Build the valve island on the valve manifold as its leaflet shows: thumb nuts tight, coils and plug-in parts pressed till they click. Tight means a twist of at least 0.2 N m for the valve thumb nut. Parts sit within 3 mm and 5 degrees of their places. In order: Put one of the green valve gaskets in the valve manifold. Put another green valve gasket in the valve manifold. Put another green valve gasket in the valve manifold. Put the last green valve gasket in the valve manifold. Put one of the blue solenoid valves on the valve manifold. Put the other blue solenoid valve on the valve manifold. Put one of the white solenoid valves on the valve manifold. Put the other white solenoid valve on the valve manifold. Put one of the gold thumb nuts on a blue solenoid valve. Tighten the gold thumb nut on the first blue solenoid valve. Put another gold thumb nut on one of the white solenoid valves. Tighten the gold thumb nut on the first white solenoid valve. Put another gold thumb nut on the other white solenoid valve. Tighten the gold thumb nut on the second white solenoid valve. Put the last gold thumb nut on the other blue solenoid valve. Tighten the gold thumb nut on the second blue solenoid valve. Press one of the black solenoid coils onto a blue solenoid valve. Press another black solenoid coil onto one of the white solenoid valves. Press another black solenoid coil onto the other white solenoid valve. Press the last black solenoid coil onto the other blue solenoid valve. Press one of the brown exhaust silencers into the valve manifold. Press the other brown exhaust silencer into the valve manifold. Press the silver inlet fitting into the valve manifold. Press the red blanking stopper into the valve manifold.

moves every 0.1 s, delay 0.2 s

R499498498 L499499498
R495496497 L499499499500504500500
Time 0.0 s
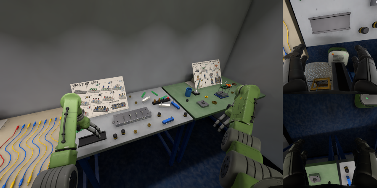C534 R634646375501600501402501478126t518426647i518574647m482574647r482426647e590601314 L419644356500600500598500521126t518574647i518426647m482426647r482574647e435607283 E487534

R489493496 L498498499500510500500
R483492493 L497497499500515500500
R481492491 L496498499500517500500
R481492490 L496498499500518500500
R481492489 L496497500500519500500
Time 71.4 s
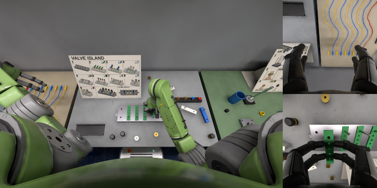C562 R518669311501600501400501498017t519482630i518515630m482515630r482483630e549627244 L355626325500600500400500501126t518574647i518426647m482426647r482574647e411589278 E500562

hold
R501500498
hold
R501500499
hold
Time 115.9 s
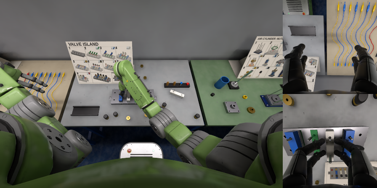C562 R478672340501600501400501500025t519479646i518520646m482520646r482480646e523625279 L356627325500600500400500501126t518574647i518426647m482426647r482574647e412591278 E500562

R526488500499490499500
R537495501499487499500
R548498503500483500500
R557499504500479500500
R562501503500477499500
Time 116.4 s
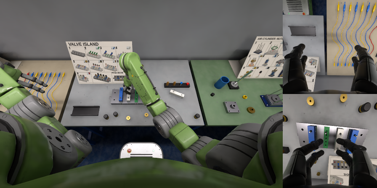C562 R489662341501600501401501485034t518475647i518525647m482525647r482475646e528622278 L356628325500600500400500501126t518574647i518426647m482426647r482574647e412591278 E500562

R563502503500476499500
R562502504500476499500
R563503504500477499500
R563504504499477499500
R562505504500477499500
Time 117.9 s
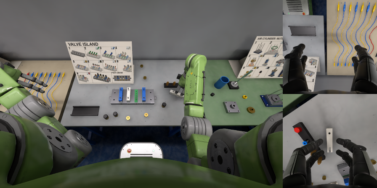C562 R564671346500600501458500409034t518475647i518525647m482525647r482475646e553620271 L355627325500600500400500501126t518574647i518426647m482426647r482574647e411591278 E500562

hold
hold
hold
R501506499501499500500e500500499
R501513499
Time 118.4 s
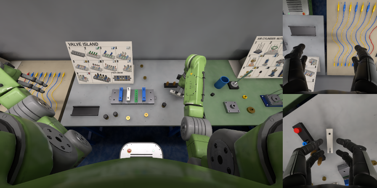C562 R564671346500600501458501409034t518475647i518525647m482525647r482475646e553621271 L355627325500600500400500501126t518574647i518426647m482426647r482574647e411591278 E500562

R501520499501500501500
R500524500
R501522500
R501517499
R501512499
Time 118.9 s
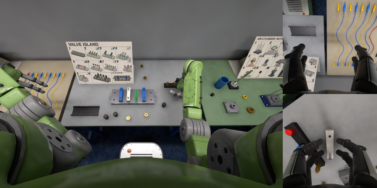C562 R564681347499600502459501409034t518475647i518525647m482525647r482475646e553624270 L355628325500600500400500501126t518574647i518426647m482426647r482574647e411591278 E500562

R501507499
hold
R501500499
hold
hold
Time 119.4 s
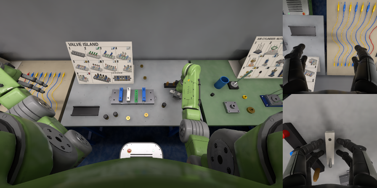C562 R565686347499600502459501409034t518475647i518525647m482525647r482475646e553626270 L355628325500600500400500501126t518574647i518426647m482426647r482574647e411591278 E500562

Rt500505500i500495500m500495500r500504500
hold
Rt500505500i500495500m500495500r500504500
Rt500505500i500495500m500495500r500504500
Rt500505500i500495500m500495500r500504500
Rt500505500i500495500m500495500r500504500
Rt500499500i500500499m500500499r500504501
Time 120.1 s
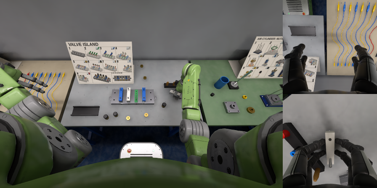C562 R565686347499600502459502409022t518482647i518519647m482519647r482480646e553626270 L355628325500600500400500501126t518574647i518426647m482426647r482574647e411591278 E500562

Rt500502499i500498499m500497499r500501500
Rt500514494i500480492m500480492r500517493
Rt500526488i500465482m500465482r500532482
Rt500532481i500456471m500456471r500542472
Ri500457472m500458472
Rt500531482
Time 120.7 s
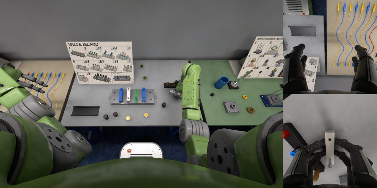C562 R564686347499600502459501409016t518485646i518516646m482516646r482484646e553626270 L355628325500600500400500501126t518574647i518426647m482426647r482574647e411591278 E500562

Rr500540474
R500495499500501500500
R500488499
R497479499499502500500
R490469497499505500500
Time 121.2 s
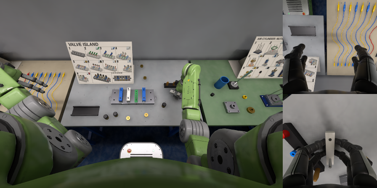C562 R564685347500600502458501409015t518485646i518516646m482516646r482484646e553626270 L355628325500600500400500501126t518574647i518426647m482426647r482574647e411591278 E500562

R479465497500509500500
R466466496500514500500
R455471495499520500500
R447476495499524500500
R441482495500526501500
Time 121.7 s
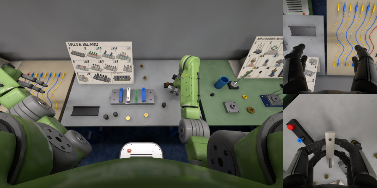C562 R555670346500600502446502416015t518485646i518516646m482516646r482484646e550621270 L355628325500600500400500501126t518574647i518426647m482426647r482574647e411591278 E500562

R437487494500528501500
R435490494500529501500e481498509
R435492494500529501500e479496510
R437495493500528501500e478496510
R442497492500526501500e478495509
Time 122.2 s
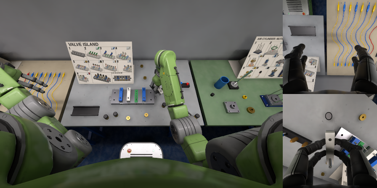C562 R523661343502600502412502452015t518485646i518516646m482516646r482484646e542620272 L355628325500600500400500501126t518574647i518426647m482426647r482574647e411591278 E500562

R451500494500522502500
R462505496500517502500
R475507497500512501500
R488507498
R497506498500502501500
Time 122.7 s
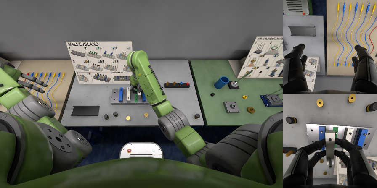C562 R494661341502600501400502494015t518485646i518516646m482516646r482484646e531619277 L356628325500600500400500501126t518574647i518426647m482426647r482574647e412591278 E500562

R500504498
hold
R500500499501500501500
hold
hold
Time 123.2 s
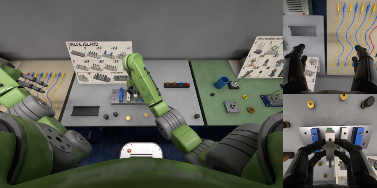C562 R491664341502600500400502500015t518485646i518516646m482516646r482484646e529621277 L356627325500600500400500501126t518574647i518426647m482426647r482574647e412591278 E500562

hold
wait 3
R502499498
R503500498500498500500
R503501498
R502502498500499500500
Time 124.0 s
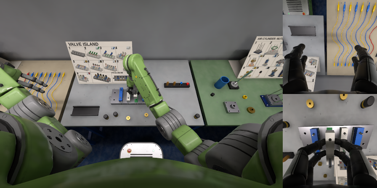C562 R491664340501600501400501499015t518485646i518516646m482516646r482484646e529621277 L356627325500600500400500501126t518574647i518426647m482426647r482574647e412591278 E500562

R501502498
R501503499
R501504499
R501504499
R501504499
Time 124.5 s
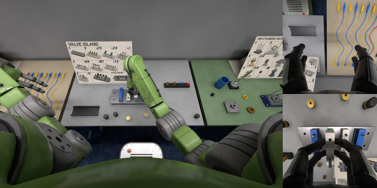C562 R491666340501600501400501497015t518485646i518516646m482516646r482484646e530622276 L356627325500600500400500501126t518574647i518426647m482426647r482574647e412591278 E500562

R501504499
R501504499
R501504499
R501504499
R501504499
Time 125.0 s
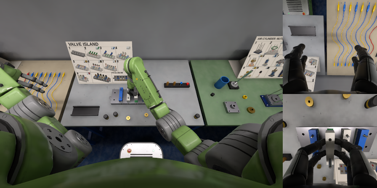C562 R491669340501600501400501497015t518485646i518516646m482516646r482484646e530623276 L356627325500600500400500501126t518574647i518426647m482426647r482574647e412591278 E500562

R501504499
R501504499
R501504499t500530483r500541473
R501504499
R501504499
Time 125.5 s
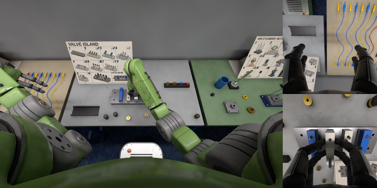C562 R491672340501600500400501497015t518485646i518516646m482516646r482484646e530625276 L356627325500600500400500501126t518574647i518426647m482426647r482574647e412591278 E500562

R501504499
R501504499
R501504499
R501504498
R501504498
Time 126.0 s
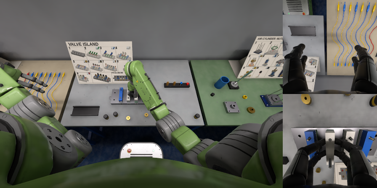C562 R491675340501600501400501497015t518485646i518516646m482516646r482485646e530626275 L356627325500600500400500501126t518574647i518426647m482426647r482574647e412591278 E500562

R501504499
R501505499
R501504498
R501504498i500460474m500461474r500538474
R502505498
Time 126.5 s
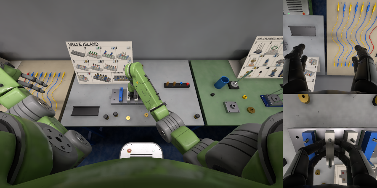C562 R491678340501600501400501498011t518487645i518514645m482514645r482486645e530627275 L356627325500600500400500501126t518574647i518426647m482426647r482574647e412591278 E500562

R501499499
R501499499
hold
hold
hold
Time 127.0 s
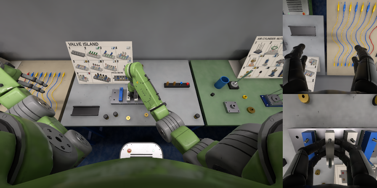C562 R491677340501600501400501497013t518486646i518515646m482515646r482485645e530627275 L356628325500600500400500501126t518574647i518426647m482426647r482574647e412591278 E500562

hold
Rt500522489i500468483m500469483r500530483
Rt500507498i500489497m500490497r500510497
Rt500499500i500499500m500499500r500501500
R502499499i500501500m500501500r500499500
R502494499t500499499
R501487499t500498500i500502500m500502500r500498500
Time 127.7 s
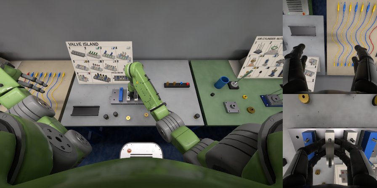C562 R491677340501600501400501497017t518484646i518517647m482516646r482483646e530627275 L356627325500600500400500501126t518574647i518426647m482426647r482574647e412591278 E500562

R501481497501498500500t500494500i500506500m500506500r500494500
R502477495500494500500t500493500i500507499m500507499r500492500
R506479489500484500500i500505500m500505500r500494501
R510484483500473499500r500498501
R513490477500463499500
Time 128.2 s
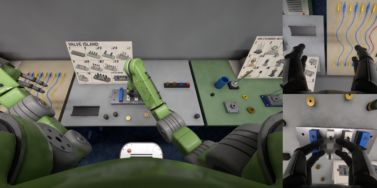C562 R492669339501600501400501490032t518477646i518524646m482523646r482476646e531624275 L356627325500600500400500501126t518574647i518426647m482426647r482574647e412591278 E500562

R515495473499456500500
R516499470499452500500
R517502470500451499500
R517505470500451499500
R516508471499452499500
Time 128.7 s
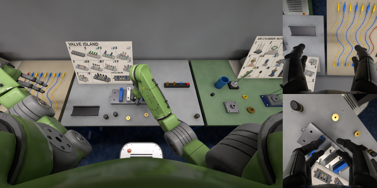C562 R499665326500600502436501423034t518475646i518525647m482525647r482475647e537622263 L356627325500600500400500501126t518574647i518426647m482426647r482574647e412591278 E500562

R515512473499455499500
R513517475499460500500
R510520481499470500500e512501481
R508521487500480500500e508502487
R505517493500490500500
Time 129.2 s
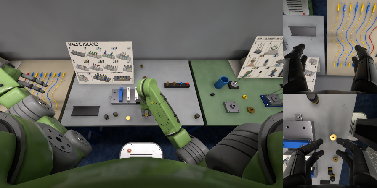C562 R506672312499600501513501401034t518475646i518525647m482525647r482476647e547621248 L355628325500600500400500501126t518574647i518426647m482426647r482574647e411591278 E500562

R502511497500497500500
R501505499500499500500
R501503499
R501502499
hold
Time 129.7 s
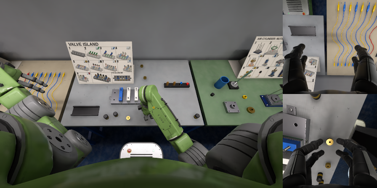C562 R508679309499600501527501404034t518475646i518525647m482525647r482476647e549623244 L355628325500600500400500501126t518574647i518426647m482426647r482574647e411591278 E500562

hold
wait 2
R500507499t500504501i500495500m500495500r500505500
R500514499
R501517499500500501500t500505500i500495500m500495500r500506500
R501517499t500504499i500495499m500496499r500505499
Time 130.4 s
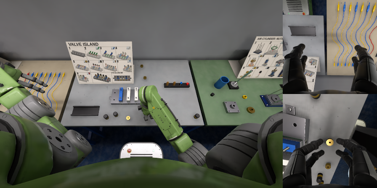C562 R508681309499600501527501404032t518476646i518524647m482524647r482477647e549624244 L355628325500600500400500501126t518574647i518426647m482426647r482574647e411591278 E500562

R501513499t500513496i500482494m500483494r500517494
R501508499t500502499i500496499m500497499r500504499
Rt500508497i500488496m500488496r500512496
R501501499t500495502i500507503m500507503r500492503
hold
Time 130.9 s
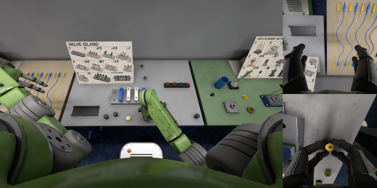C562 R508688309499600500527501404007t518487644i518510644m482510643r482490644e549626244 L355628325500600500400500501126t518574647i518426647m482426647r482574647e411591278 E500562

Ri500509503r500490503
Rt500501501i500499501m500499501r500501501
Rt500504500i500496500r500504500
Rt500505500i500495500m500496500r500505500
Rt500505500i500495500m500495500r500505500
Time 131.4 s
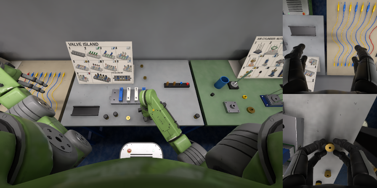C562 R508689309499600501527501404017t518483647i518516647m482516646r482483647e549627244 L355628325500600500400500501126t518574647i518426647m482426647r482574647e411591278 E500562

Rt500505500i500495500m500495500r500505500
Rt500505500i500495500m500495500r500505500
Rt500505500i500495500m500495500r500505500
Rt500505500i500495500m500495500r500505500
Rt500503498i500495497m500495497r500505497
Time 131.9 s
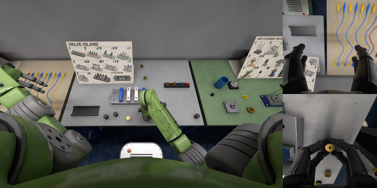C562 R508689309499600501527501404001t518491647i518509647m482509647r482491647e549627244 L355628325500600500400500501126t518574647i518426647m482426647r482574647e411591278 E500562

Rt500506496i500490494m500491494r500510494
Rt500511494i500483491m500484492r500517492
Rt500511496i500484493m500485494r500515494
hold
hold
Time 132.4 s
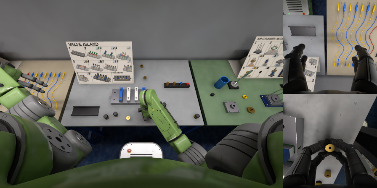C562 R508689309499600501527501404000t518494646i518506646m482506645r482494646e549627244 L355628325500600500400500501126t518574647i518426647m482426647r482574647e411591278 E500562

R501498499
R501493499501500500500r500515493
R500486499501499500500
R497477501500494500500
R493471504500488500500
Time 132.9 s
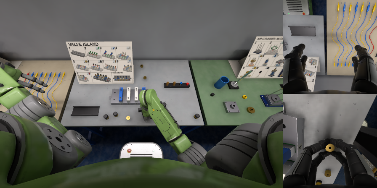C562 R508687309499600501527501404000t519495647i518506647m482506646r482495647e549626244 L355628325500600500400500501126t518574647i518426647m482426647r482574647e411591278 E500562

R487471507500479500500
R482473509500469499500
R476476513500461499500t500510495i500484492m500485493r500516492
R473480515500455500500t500512494i500482491m500483491r500517491
R471485516500452500500t500513493i500480490m500481490r500519490
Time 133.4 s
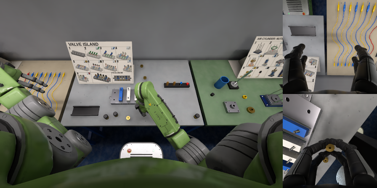C562 R502674312499600501556502417000t519495647i518506647m482506646r482495647e546620249 L355628325500600500400500501126t518574647i518426647m482426647r482574647e411591278 E500562

R470488516500451500500t500514493i500479489m500480489r500520489
R469491516500450501500
R469493517500450501500m500480490
R470495517500450501500
R470496517501451501500
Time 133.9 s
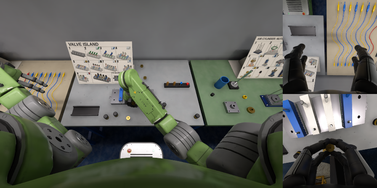C562 R485666321500600499600500492000t519495646i518506646m482506646r482495646e534612262 L356628325500600500400500501126t518574647i518426647m482426647r482574647e412591278 E500562

R472497515501454501500
R475498514501459501500
R481500511501468501500
R487502508501476501500
R493503504500486501500
